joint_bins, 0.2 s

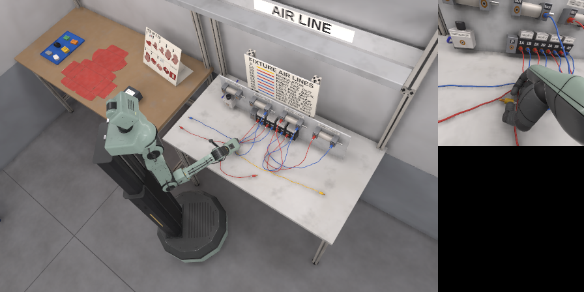R joints -24 -10 112 26 -66 1, 417 288 10, -21 39 -90, 88 48 0, 9, tips 22 36 129, 24 77 131, 8 52 89, -13 49 79. Torso joints 745. Base. Camera 609 -826 1925, -12 50 -86, 99 -2 -15

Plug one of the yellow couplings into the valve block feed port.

129 128 124 130 130 124 21 128 128 128 128 128 128 128 128 128 128 128 128 128 128 128 128
